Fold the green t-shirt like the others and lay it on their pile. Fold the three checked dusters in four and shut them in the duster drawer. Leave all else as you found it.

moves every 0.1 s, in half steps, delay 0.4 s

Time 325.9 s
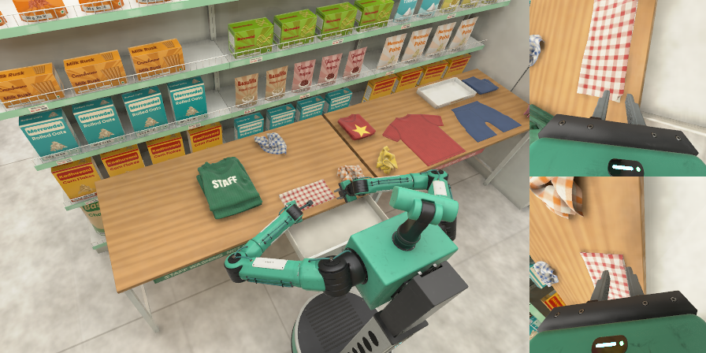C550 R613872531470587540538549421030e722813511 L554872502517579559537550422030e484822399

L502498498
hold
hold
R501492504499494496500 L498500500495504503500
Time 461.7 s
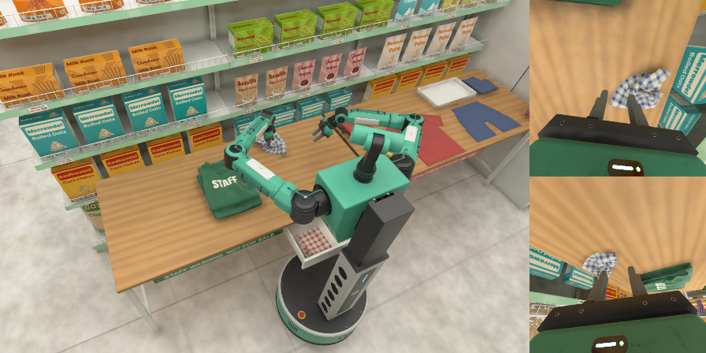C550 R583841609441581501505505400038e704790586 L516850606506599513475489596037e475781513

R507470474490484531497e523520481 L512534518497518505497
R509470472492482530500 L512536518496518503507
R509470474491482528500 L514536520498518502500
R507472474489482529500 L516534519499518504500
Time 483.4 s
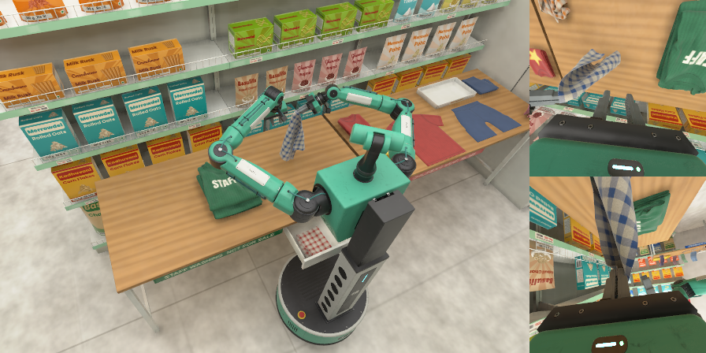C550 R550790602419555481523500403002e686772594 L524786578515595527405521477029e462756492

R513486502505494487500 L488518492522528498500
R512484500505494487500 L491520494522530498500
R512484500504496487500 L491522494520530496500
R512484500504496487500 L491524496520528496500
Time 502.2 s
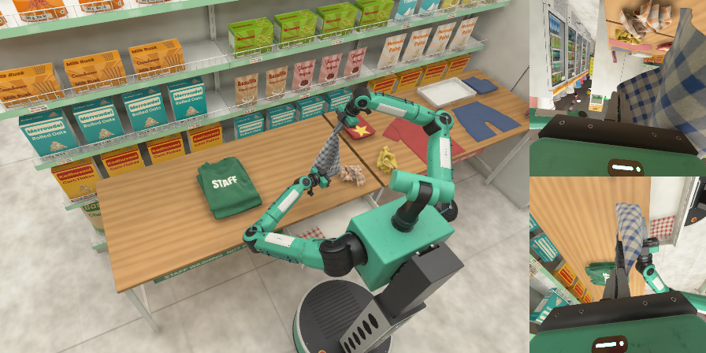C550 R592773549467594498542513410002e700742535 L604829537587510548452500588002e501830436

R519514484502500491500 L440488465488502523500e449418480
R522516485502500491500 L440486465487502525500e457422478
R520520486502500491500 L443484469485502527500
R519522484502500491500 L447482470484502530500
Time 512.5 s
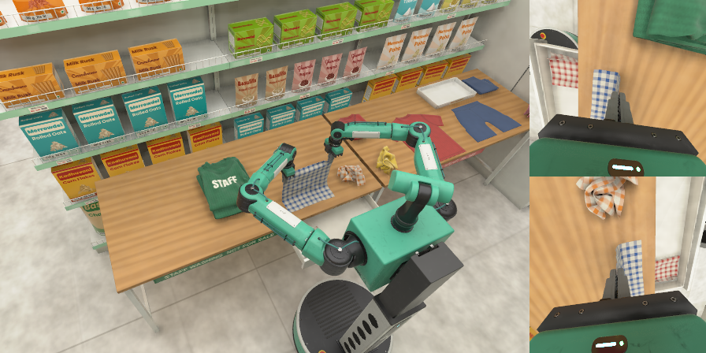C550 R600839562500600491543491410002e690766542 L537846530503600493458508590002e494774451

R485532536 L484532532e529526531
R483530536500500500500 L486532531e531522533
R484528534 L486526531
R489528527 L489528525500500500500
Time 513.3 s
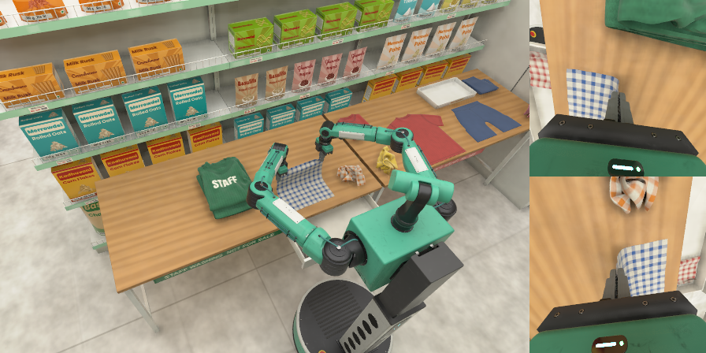C550 R592854578501599488543489410002e674776542 L530861545504599491458510590002e504783462

hold
L502496498498500500500
hold
hold
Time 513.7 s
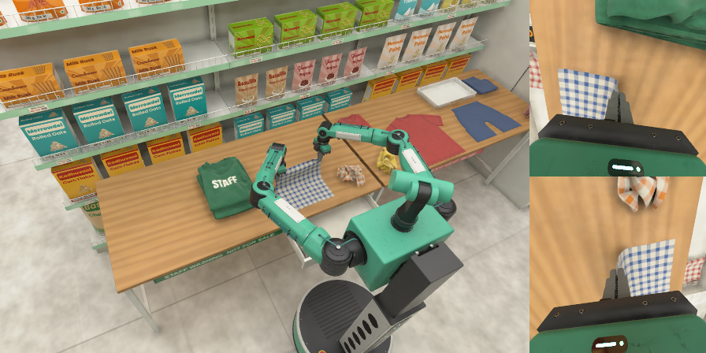C550 R591856580501599488544489411002e670779542 L529864548504599491458510590002e506786464

hold
R502498498
R503498495 L501498496
R506500489504502501500 L504500491504500501500
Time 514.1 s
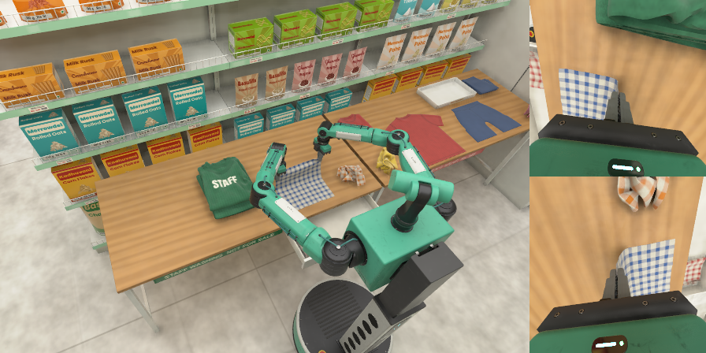C550 R591856580501599488544489411002e670779542 L529863548504599490458511590002e507786464

R510500480509502502500 L509500484509500504500
R516500468513500505500 L512500477516500507500
R518502460518500509500 L515502471518500509500
R520502457518500509500 L516504468518500509500
R520504457518500509500 L516504470518500507500e476490474
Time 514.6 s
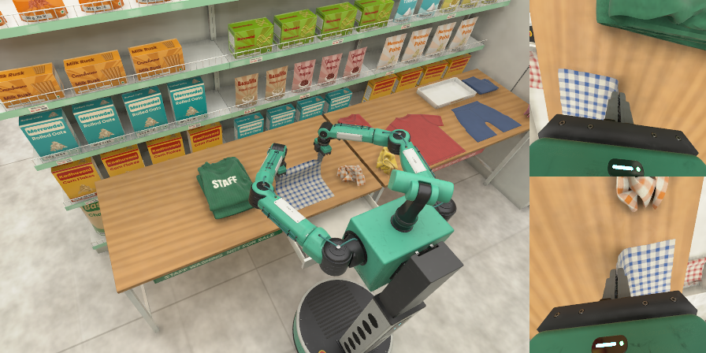C550 R591857580501599489543490410002e671779542 L529864547504600491458510590002e506786463

R518506458516500509500 L515504471518500507500
R518508458516500509500 L515504471518500507500
R520510457516500507500 L514508469518500509500
R520510457518500509500 L512508469518500509500
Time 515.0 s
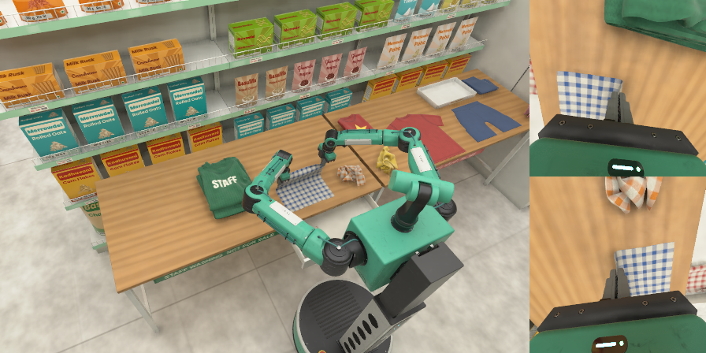C550 R595858572496600502543503410002e683776543 L532864542498600503457496590002e499784457

R520512457518500509500 L512508469518500509500
R520516457518500509500 L513510471516500509500
R518518460518500509500e518506498 L513512471518500509500
R517522462518500509500e512510500 L515514471518500509500e491508487
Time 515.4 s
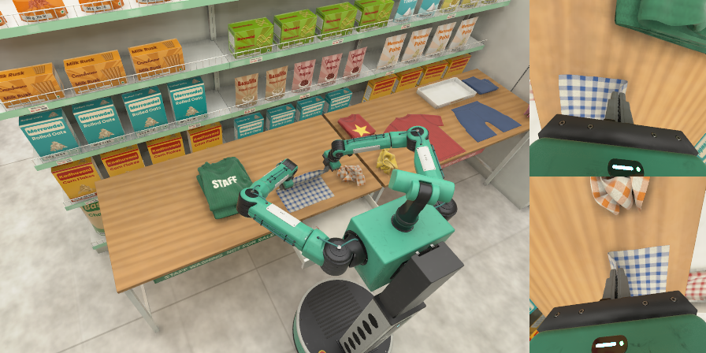C550 R599860562489598516542519411002e692774543 L535866535491598518458480588002e494782451

R516524466518500509500 L515516471518500509500
R518528470520500508500 L511516475520500510500
R519532472520500508500 L511520475520500510500
R515534471520500508500 L512520477518500511500
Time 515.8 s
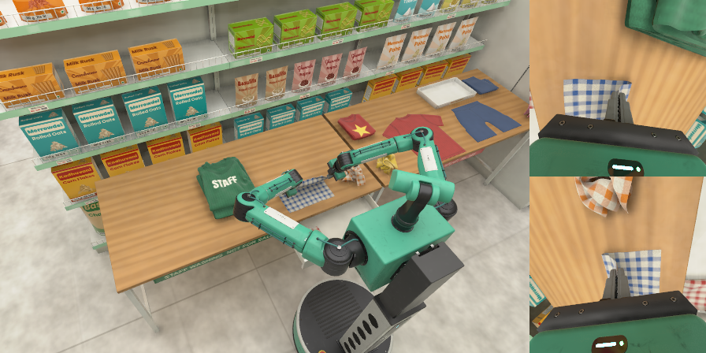C550 R603864554482594529540534415002e698774542 L538869529485594531460466585002e490783446

R511536473518500509500 L508522480518500509500
R510536478518500509500 L507526482518500509500
R508534480516500509500 L505526487516500507500
R507530484514500507500 L506522491514500507500
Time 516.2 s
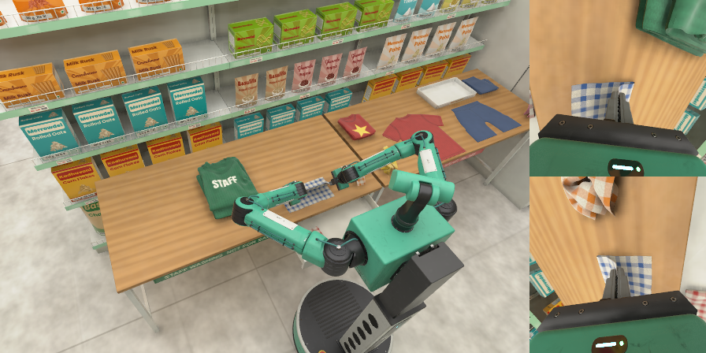C550 R606869548477589541538546420002e701780542 L540872524480588543462453580002e489786443

R504524491511500504500e491526498 L505516493511500504500
R503516493507500503500e492514500 L503510495507500503500
R501506496 L501504496
hold
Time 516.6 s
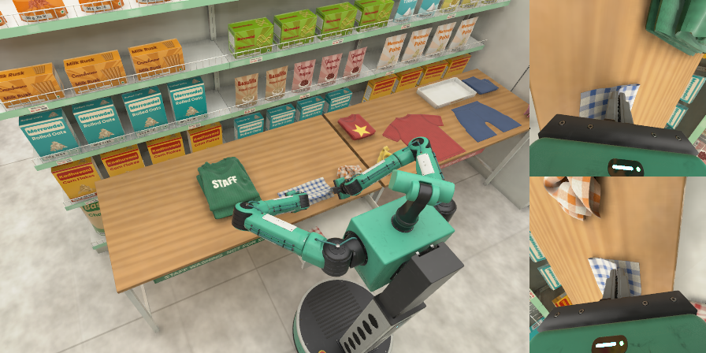C550 R608877543472581551534559427002e701789541 L542878521474581553466441573002e489793441

hold
hold
R502498500502500500500 L500498498502500502500
R502496500504498499514 L502498498502502502514
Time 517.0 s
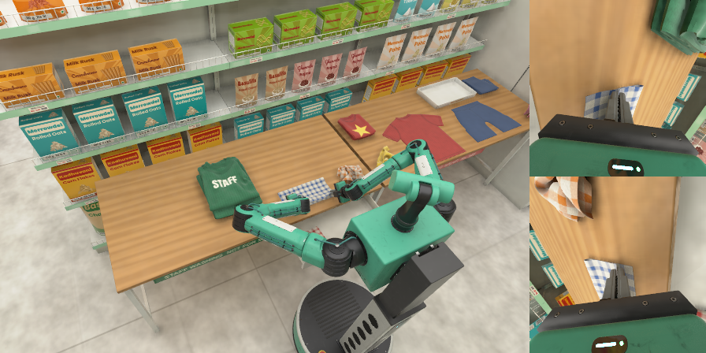C550 R609881542470578555533563430002e701793541 L543881520473577557467436570002e489797441

R502494498502498500512 L501496496500502500512e501494504
R503492495 L501492496500500500510e501492504
R503492495 L503492495e500496502
L503494495
R501496496 L503496495
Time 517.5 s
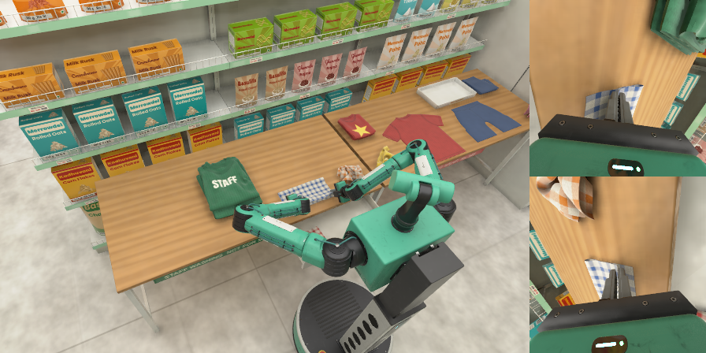C550 R609881542470577556534564431014e701793541 L543881520472577558468436569006e489797441

R503492495500500500504 L501494496
R513490495 L496490489
R522486498 L488486482500500500504
R531482500498500498500 L481482475498500498500
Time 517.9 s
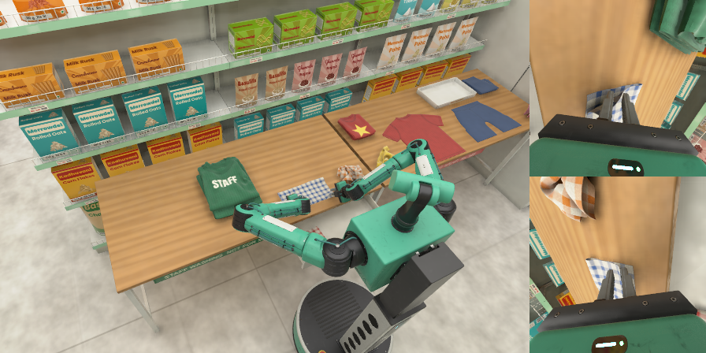C550 R609880542470577556534564431014e701793541 L543880519473577558468436570016e489796441

R531478500493500497508 L480478473493500497507
R527470495491500496500 L487468474491500496500
R519460492489500494508 L493458477489500494508
R509446492484500493500e510444500 L501446485484500491500e491448494
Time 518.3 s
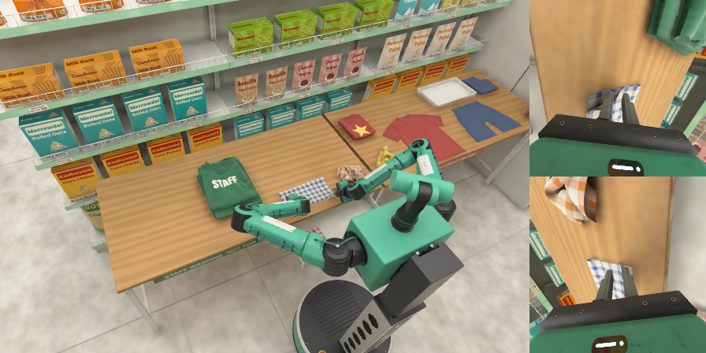C550 R611879541470577556534564431018e704791541 L542878518472577558468436570016e488795439

R501436496480500492506 L505436495480500492506
R494436499480500490500 L509434504480500492500
R490444500482500491500 L510442508482500491500
R491466498 L505464505
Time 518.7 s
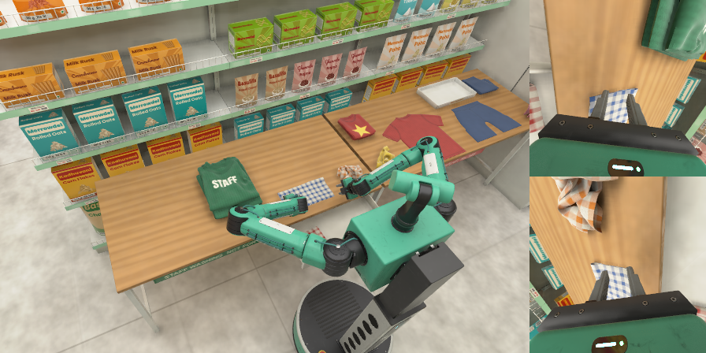C550 R618872541472581551536558427034e711785540 L539872512475581553466441573034e484789433

L502486500496500499500
R502498498500500498500
L500498500
hold
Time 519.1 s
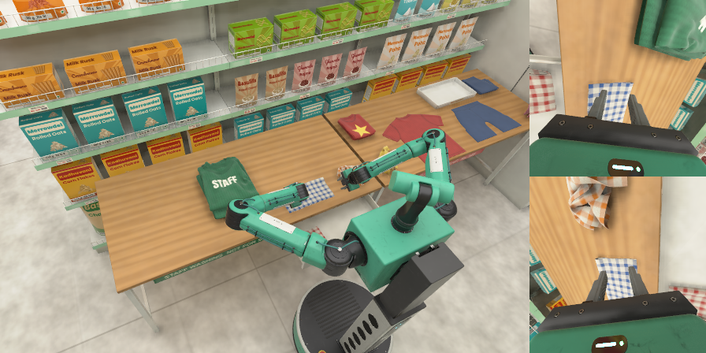C550 R616859540477589539539545420040e711773540 L540859513481589541462454581040e483778434

R500498498
hold
R500498498498504502500 L498496502500504500500
R502498500496512503500 L492492512496510501500
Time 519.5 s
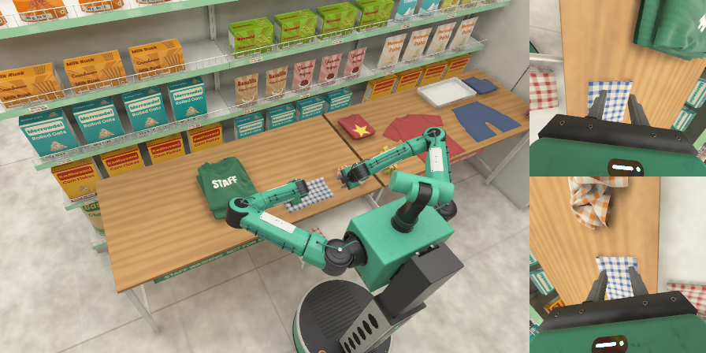C550 R616858540478590538539543419040e711772540 L540857513481590539462456582040e484777435

R502498500493520504504 L489488525492516502504
R500500498491526506500 L491486536490522502500
R500500498489530506500 L494486542488526502500e513476524
R500500498489532506500 L498486541488526502500
R500498498489532508500 L502486540489526504500
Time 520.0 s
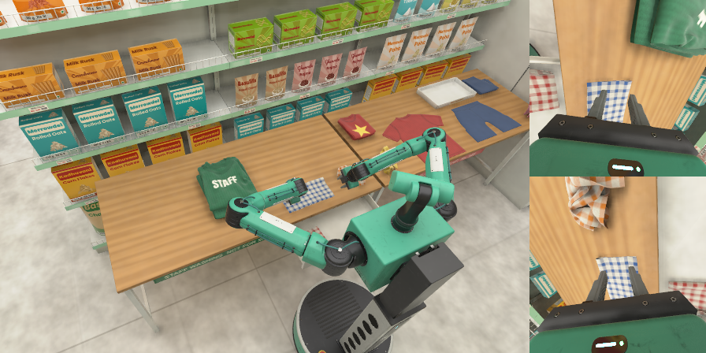C550 R616858540480591537534542416040e711772540 L539856515483591538466458584040e484776434

R502498498489532506500e494506501 L506488542488528502500
R500498498489532506500e492504502 L509488543488528502500
R497500496489530506503e492508502 L510490541488528502503
R497498495487530507500e498510502 L516492538488526502500
